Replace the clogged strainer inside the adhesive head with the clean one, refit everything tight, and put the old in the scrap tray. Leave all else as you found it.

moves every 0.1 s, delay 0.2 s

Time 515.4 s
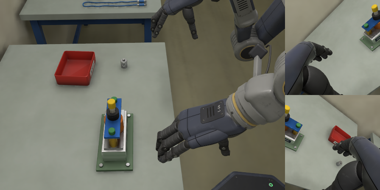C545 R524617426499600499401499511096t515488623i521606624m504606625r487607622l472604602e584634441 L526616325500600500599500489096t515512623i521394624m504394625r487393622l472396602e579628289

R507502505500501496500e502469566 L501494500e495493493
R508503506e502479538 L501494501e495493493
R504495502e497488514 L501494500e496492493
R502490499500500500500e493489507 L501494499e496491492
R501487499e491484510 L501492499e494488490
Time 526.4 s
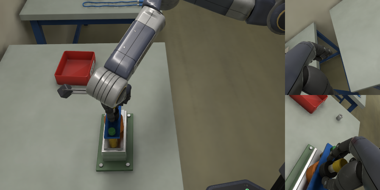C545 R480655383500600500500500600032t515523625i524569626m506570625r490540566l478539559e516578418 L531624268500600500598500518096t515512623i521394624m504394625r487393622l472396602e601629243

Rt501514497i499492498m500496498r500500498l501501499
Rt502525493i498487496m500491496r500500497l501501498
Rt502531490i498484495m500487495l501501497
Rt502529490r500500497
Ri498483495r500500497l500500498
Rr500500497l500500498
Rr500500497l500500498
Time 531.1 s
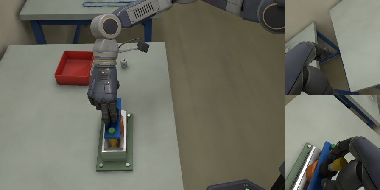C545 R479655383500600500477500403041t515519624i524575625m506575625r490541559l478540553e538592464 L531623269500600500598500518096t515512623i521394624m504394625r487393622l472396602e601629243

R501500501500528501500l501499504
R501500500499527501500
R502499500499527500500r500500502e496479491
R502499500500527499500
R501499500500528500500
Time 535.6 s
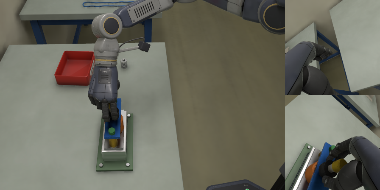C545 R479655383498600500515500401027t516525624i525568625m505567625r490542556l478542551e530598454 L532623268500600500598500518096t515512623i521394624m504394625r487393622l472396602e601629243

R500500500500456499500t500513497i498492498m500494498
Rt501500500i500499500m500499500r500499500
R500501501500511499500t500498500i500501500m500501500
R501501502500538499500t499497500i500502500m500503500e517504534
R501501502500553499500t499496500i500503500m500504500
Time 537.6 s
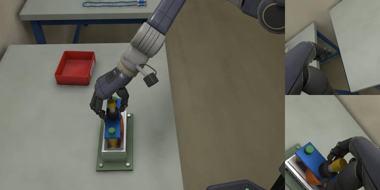C545 R479656383500600500402500481039t515520624i524574626m506574625r490541565l479539559e533584458 L531623269500600500598500518096t515512623i521394624m504394625r487393622l472396602e601629243

R500500500501558500500
R501499500501558500500e474515451
R503500500500558499500t500501500i499498500m500498500e479508451
R503501501500558499500t500505500i499494500m500495500e483488450 Le499500501
R502500501501558499500e488474450
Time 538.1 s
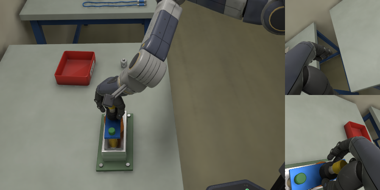C545 R479655383499600499436500577039t515520624i524574626m506574625r490540566l479539560e519590433 L531623268500600500598500518096t515512623i521394624m504394625r487393622l472396602e601629243

R501498500501540499500i500494500m500495500e494478464
R501498500500515500500t500498500i500494500m500495500e499486485
Rt501502499i500497499m500499499
Rt502514497i499493498m500494498r500500498l500500498
Rt503526493i498490496m500491496r500500497l501500497
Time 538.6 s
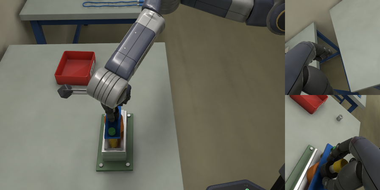C545 R479656383499600501500499600032t514521624i524567626m506568626r490540566l479539560e516581419 L531624268500600500598500518096t515512623i521394624m504394625r487393622l472396602e601629243

Rt503529491i498487495m499488495
Ri498486496r500500497l501501497
R501499501500483500500i498485495m499487495r500500497
R501499501500458500500i498485496l500500498e506483520
R501499502500445500500r500500497l500500498
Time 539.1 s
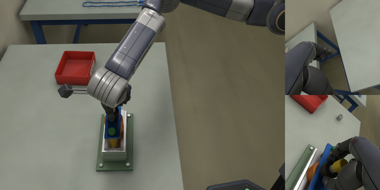C545 R479656383499600500496500600028t515525624i524567625m505568625r490540562l479540556e516580421 L531624268500600500598500518096t515512623i521394624m504394625r487393622l472396602e601629243

R501499502500443500500e514480535
R500499502500443500500t501527492r500501497l500501498
R500499502500442500500e523485543
R500500502500445500500e525499546
R501500502500451500500t500527491r500501498l500501498e526514548
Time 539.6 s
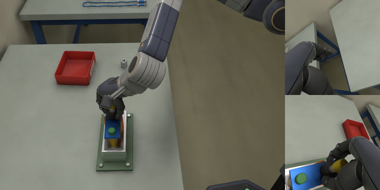C545 R479656383500600500411500546027t516525624i524567625m505567625r490541558l479540553e525569441 L532624268500600500598500518096t515512623i521394624m504394625r487393622l472396602e601629243

R500500502500456500500e525514541
R500500502500463500500e520514529
R500500502499469500500t499527491m501488496r499502499e515512520
R500500502499471500500
R500500502500472500500
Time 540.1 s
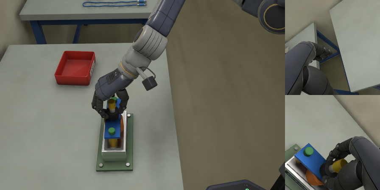C545 R480655383500600501405500468027t517525624i524567625m505567625r490542556l478541551e535574458 L531623268500600500598500518096t515512623i521394624m504394625r487393622l472396602e601629243

R499500502500473500500
R499500502500473500500e505532511
R499500502499473499500
R499500502499471499500
R499500502500466500500
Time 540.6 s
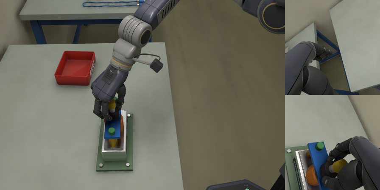C545 R480655383499600501440500420027t515525624i524567625m506567625r490543556l478541551e539585465 L532623268500600500598500518096t515512623i521394624m504394625r487393622l472396602e601629243

R498500501500460499500e485528484
R498500501500455499500
R498500501500449499500e471513464
R499500501500444499500e465502453
R499500500500442499500
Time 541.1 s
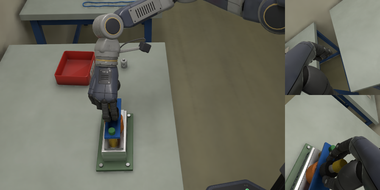C545 R480655383499600500501500400027t516525624i524567625m506567625r490543556l478541551e534598459 L532623268500600500598500518096t515512623i521394624m504394625r487393622l472396602e601629243

R499500500500451499500
R499500500500474500500t499526491i497484495
Re496505489
Rt498521493i498487496m500490496e499512494
R499500500501502499500t499508498i499495499m500496499
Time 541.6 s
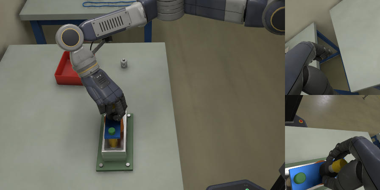C545 R479655383499600500578500438027t516525624i524567626m506568625r490543556l478541551e521599437 L531624268500600500598500518096t515512623i521394624m504394625r487393622l472396602e601629243

R499500500501506499500t500499500i500501500m500501500
R500501500500525500500t500498500i500502500m500501500
R500501501500547500500t500496500i500502500m500502500e525512544
R501500502500557500500t500496500i500503500m500504500
R502499502499558500500t500496500i499504499m500504499r500499502l501498502e535507545
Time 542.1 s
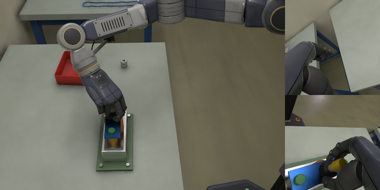C545 R479656383499600501559501419032t515523624i525571626m506570625r490543556l478541551e526604446 L531624268500600500598500518096t515512623i521394624m504394625r487393622l472396602e601629243

R502498501498553500500t500498500m500503499r500498506l501498505e531497537
R502498499498546500500i499501500m500501500r500498504l500499504e521474528
R501500499498542500500r501497504l500501504e512457519
R501500500499536500500r500499505l500500504
R502500501499531500500l501499504e501466501
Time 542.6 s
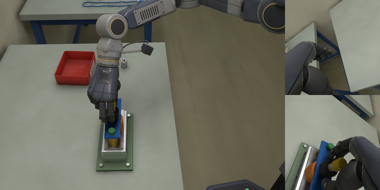C545 R479655383499600501466501406039t515520624i524575625m506574625r490541560l478540555e539594465 L532623269500600500598500518096t515512623i521394624m504394625r487393622l472396602e601629243

R501500501499529500500e496463494
R501500501500529500500r500500502
R502499500500529500500r500500501
R502499499499529500500e492494491
R501499500499530500500
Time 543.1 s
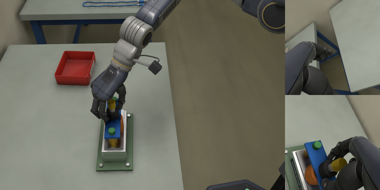C545 R479656383500600501419500441039t515520624i524574626m506574625r490540566l479539559e538578463 L531623268500600500598500518096t515512623i521394624m504394625r487393622l472396602e601629243

R500499501500533500500
R500499500500542500500e477506475
R500500500500551500500
R500499499500556501500e468513455
R501500499500558500500e471513452
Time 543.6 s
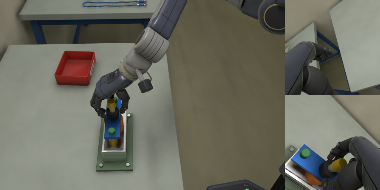C545 R479655383500600500400500506039t515520624i524574626m506574625r490540566l479539559e528581452 L531623269500600500598500518096t515512623i521394624m504394625r487393622l472396602e601629243

R502500500500559499500
R502500500501559499500t500503501i500495500m500496500e481515453
R503501501501558499500t500504501i500494500m500495500e485494450
R503501500500554499500t500504500i500494500m500495500e491480456
R502498499500532500500t500501500i500494500m500495500e496484472
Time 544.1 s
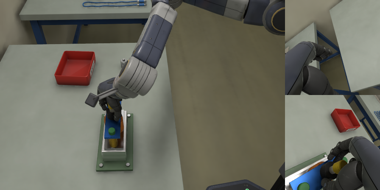C545 R479656383499600500462500592036t516521624i524572626m506572625r490540566l479539559e517585426 L531623268500600500598500518096t515512623i521394624m504394625r487393622l472396602e601629243

R501498500i500494500m500499500e499489487
Rt500506499i499496499m500497499
Rt501517496i498492497m499492497r500501498l500501498
Rt502527492i498488496m499488495r500500497l501500497
Rt501521494i498489497m499490496l501500497
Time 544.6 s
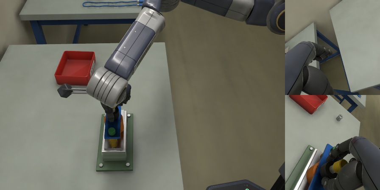C545 R479656383499600500500500600030t515523625i524567626m507569626r490540566l479539559e516580419 L531623268500600500598500518096t515512623i521394624m504394625r487393622l472396602e601629243

R502499501500496500500t502523493i498488496m500488495r500500497l501500498
R502499501500475500500t501518495i498490497m500490497r500500497l501500498
R501499501500453500500t501521494i499488496m500489496l500500498e507483523
R501499502500444500500t501524493i499487496m500488496r500500497l500500498
R501499502500443500500t501527491i498486495m500487495l500500498e516478538
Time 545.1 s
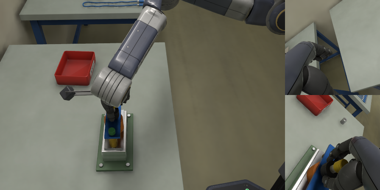C545 R479656383499600500473500596028t516525624i523567625m506568625r490540561l479539555e517576424 L531624268500600500598500518096t515512623i521394624m504394625r487393622l472396602e601629243

R501499502500443500500i498486496r500501497l500501498
R501499503500443500500l500501498
R501500503500446500500e526505549
R500500503500450500500e527517548
R500499503500458500500r500501499l500501499e524520539
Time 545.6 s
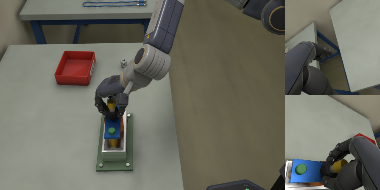C545 R479656382500600500402500519027t516525624i524566625m507568625r490540558l479540552e528570448 L531624268500600500598500518096t515512623i521394624m504394625r487393622l472396602e601629243

R500500503500466500500e518515526
R500500503499471500500
R499500503499472500500t500526491r499501499
R499500503500473500500
R499500503500474500500
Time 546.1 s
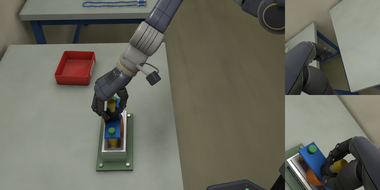C545 R480655383500600500414500449027t516525624i525566625m507568625r490541557l478541551e538575461 L531623268500600500598500518096t515512623i521394624m504394625r487393622l472396602e601629243

R498500503500474500500
R498500503500474499500
R498500502499471499500
R498500502499465499500
R498500502500460500500
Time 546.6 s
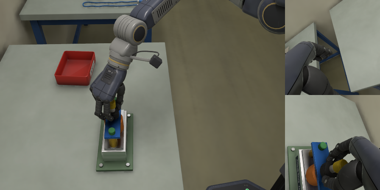C545 R480655383499600501451500413027t517525624i525566625m507568625r490542556l478541551e539589465 L532623268500600500598500518096t515512623i521394624m504394625r487393622l472396602e601629243

R498500502500454500500e476518473
R498500501500448499500t498526491r500501500
R498500501501444499500e464502450
R498500501500442500500
R498499500500456499500t498513497i499492498m500493498
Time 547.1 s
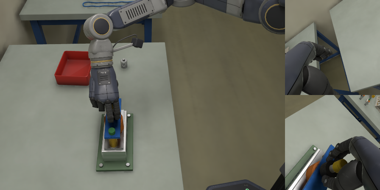C545 R480655383499600500536500407027t517525624i525567625m507568625r490542556l478541551e526598448 L532623268500600500598500518096t515512623i521394624m504394625r487393622l472396602e601629243

Rt500499500i500499500m500499500r500499500
R499500500500511500500t500498500i500501500m500501500e502498507
R499500501500538500500t499497500i499502500m500502500
R500500502500554500500t499497500i499503500m500503500e529505549
R501500502500559500500t499496500i499504499m500505500r500499502l500499501e534500549
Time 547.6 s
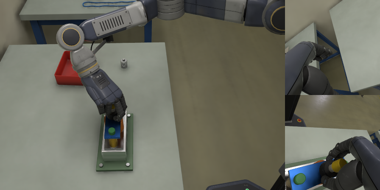C545 R479655383499600500565501424031t517523624i526570626m507570625r490542556l478541551e524598445 L531624268500600500598500518096t515512623i521394624m504394625r487393622l472396602e601629243

R502499501499555499500i499504499m500503500r500498503l501497503e530492539
R502498500498548500500t499498500i499503499r500499506l501498505
R501499500499544500500t499500500i499501500r500500504l501499503e516470519
R501500500499538500500i500499500r500500503l500500502
R501500500499532500500t499500500r500500502l500500502e502461499
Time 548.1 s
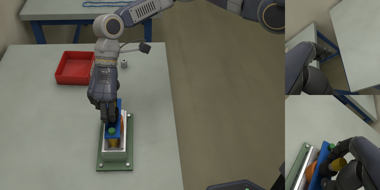C545 R479655383499600501472501404040t516519624i524575625m507574625r490540561l479539555e538590464 L531623269500600500598500518096t515512623i521394624m504394625r487393622l472396602e601629243

R501499500499528500500i500499500m499500500r500500502
R502499500499527500500r500500502e497476492
R502500500500528500500r500500502l501500502e497499497
R502500500500530500500r500500502e495519499
R500499500500532500500r500500502
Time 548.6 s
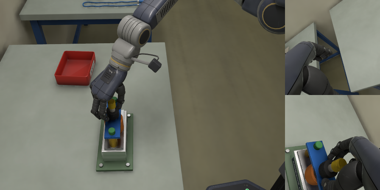C545 R479656383500600500423500436039t515520624i524574625m506574625r490540564l478539557e538576462 L531624268500600500598500518096t515512623i521394624m504394625r487393622l472396602e601629243

R499498501500533501500l500500501
R500499500500541501500
R501500500500550500500
R501499500500555500500e469512459
R500499500500558500500e469510451
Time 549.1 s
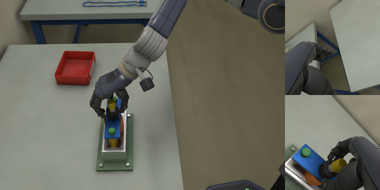C545 R479656383500600500400500500039t515520624i524574625m506574625r490540566l479539559e530585454 L531623269500600500598500518096t515512623i521394624m504394625r487393622l472396602e601629243

R501500499501558500500
R502501500501558499500i500499500m500498500e478509450
R503501501501558499500i500496500m500495500e484487450
R502499501501558499500i500496500e488474449
R502498500500540500500i500496500m500495500e494479465
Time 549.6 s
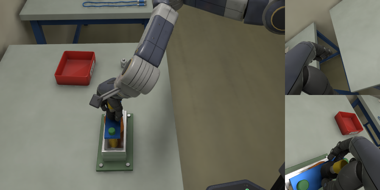C545 R479656383500600499455500589039t515519624i524573625m506573625r490540566l479539559e517587428 L531624268500600500598500518096t515512623i521394624m504394625r487393622l472396602e601629243

R501498499i500496500m500495500e499486485
R501499501i500496500m500499499e500494495
Ri500496500m500500499e500498498
Rt500505500i500499500m500496499
Rt501514498i499495499m500492498r500500498l500501498
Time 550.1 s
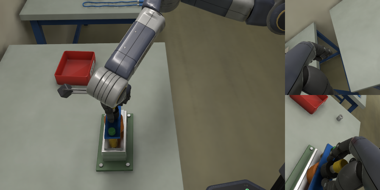C545 R479656383499600500500500600034t515519624i524568625m506569626r490540566l479539559e516580419 L531624268500600500598500518096t515512623i521394624m504394625r487393622l472396602e601629243

Rt502524494i498490497m500488496r500500497l501500497
Rt502521495
R501499501500483500500t501519495i499489497m500487496r500500497l501501497
R501499501500458500500r500500497l501500497e506485520
R500499501500445500500t501521495i499488497m500487496
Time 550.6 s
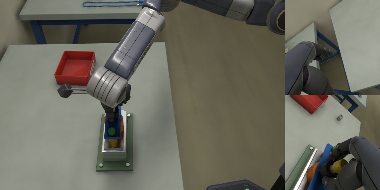C545 R479656383500600500495500600028t515524624i524567625m506567625r490540563l479539557e516579420 L531624268500600500598500518096t515512623i521394624m504394625r487393622l472396602e601629243

R500499501500443500500t501523493m500486495r500500497l500500498e514480536
R500500502500443500500t502527492i498487496m499485494l500500498e518480538
R501500502500443500500t502528491r500501497
R501500502500445500500l500501498e526501550
R501501502500449500500t500528491e527517551
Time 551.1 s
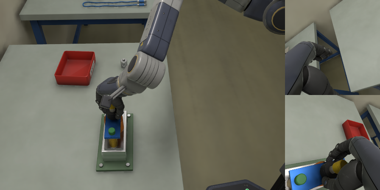C545 R479655383500600500411500545027t516523624i525565625m506565625r490540559l479539553e525569441 L532623268500600500598500518096t515512623i521394624m504394625r487393622l472396602e601629243

R501500502499455500500r499501498e525519541
R500500502499463500500e520517529
R500501502500469500500t499527491m501486494r500501499l500501499
R500501502500472499500
R500501503500473499500r500502499
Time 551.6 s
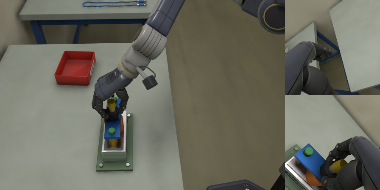C545 R479655383500600500406500466027t517524624i525566625m505565625r490541557l479540551e535575459 L531623268500600500598500518096t515512623i521394624m504394625r487393622l472396602e601629243

R500501503500473500500
R499501503499474500500e504533510
R499501503499474499500
R499500502500472499500
R499501502500467499500t498526491i497487496
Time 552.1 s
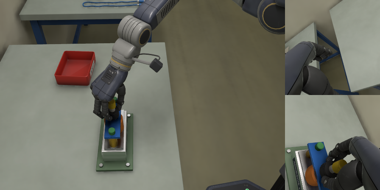C545 R479655383499600501436500423027t517524624i525566625m506566625r490543556l478541550e539581464 L532623268500600500598500518096t515512623i521394624m504394625r487393622l472396602e601629243

R499501502500461499500
R499500502500455499500e479520476
R499501502500449499500
R498501502501444499500e463503451
R498500501501442499500t496525492
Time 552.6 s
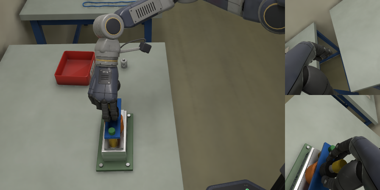C545 R479655383498600500511500401027t517525624i525567625m506566625r490543556l478541550e531599455 L532623268500600500598500518096t515512623i521394624m504394625r487393622l472396602e601629243

R499500501500451499500e473494449
R499498501500474499500
R499496501
R499494501i497485495m499483493
R499493501
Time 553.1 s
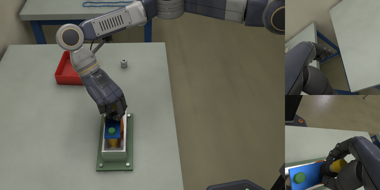C545 R479655383499600500578500438027t515525624i525567625m506567626r490543556l478541550e520597437 L531624268500600500598500518096t515512623i521394624m504394625r487393622l472396602e601629243

hold
R500498500
Rt501524493i497486496
hold
R500496500
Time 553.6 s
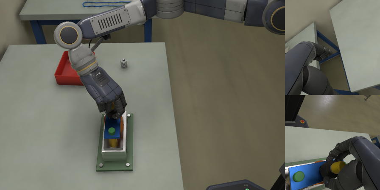C545 R479653383499600500578501438027t513525624i525567625m505567626r490543556l478541550e520596436 L531623268500600500598500518096t515512623i521394624m504394625r487393622l472396602e601629243

R500490500
R501484504500504499500t502525492
R504481513500511499500
R508485524500520499500e518494536
R513496537500533499500e532500553
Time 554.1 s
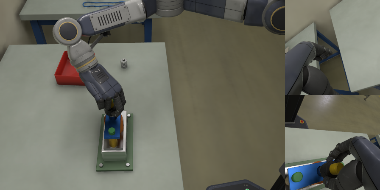C545 R479649384499600500575501434027t513524624i524566625m505567626r490543556l478541550e522594441 L531624268500600500598500518096t515512623i521394624m504394625r487393622l472396602e601629243

R514504543499542500500e547507561
R513507541499545500500e552509554
R512511536499545499500e553507544
R510516531500545500500e551503535
R508521525500545500500t504526492e548502527
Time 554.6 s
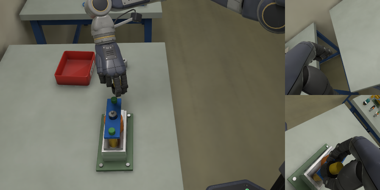C545 R484649405500600500514500401027t513524624i524566625m505567626r490543556l478541550e546596470 L532623269500600500598500518096t515512623i521394624m504394625r487393622l472396602e601629243

R507525520500545500500e540498519
R506527516500542500500e530491513
R504524513500536500500e516482507
R503521511500531500500e505474503
R504520510500528500500e500484500
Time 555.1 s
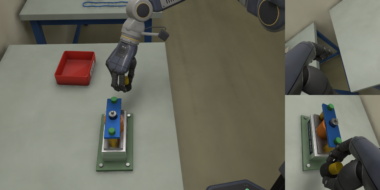C545 R488662417501600500436501423027t515524624i524566625m505566626r490543556l478541550e565592480 L531623269500600500598500518096t515512623i521394624m504394625r487393622l472396602e601629243

R505522510500528500500e507511502 Le499500500
R505523512500528501500e512533502
R504524513500529501500
R503527513501529500500
R503530512501527500500
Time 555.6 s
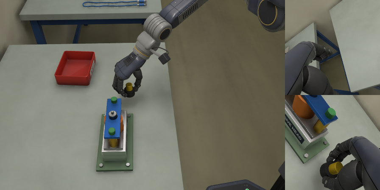C545 R490675423501600500405501468027t515524624i524566625m505566625r490543556l478541550e571600481 L531623268500600500598500518096t515512623i521394624m504394625r487393622l472396602e601629243

R502525509501518501500
R502516504501508500500
R501507502
hold
Rt501526491i498487496
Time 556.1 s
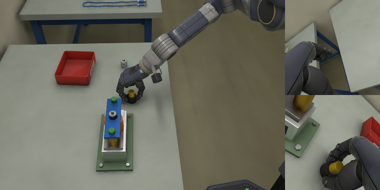C545 R491688427501600500400501501027t515524624i524566625m505566625r490543556l478541550e575616478 L531623268500600500598500518096t515512623i521394624m504394625r487393622l472396602e601629243

hold
Rt500522494i498490497m500487495
Rt500509498i499496499m500495498
Rt500499500i500501500m500501500
Rt500498500i500502500m500502500
Rt500498500i500503500m500503500
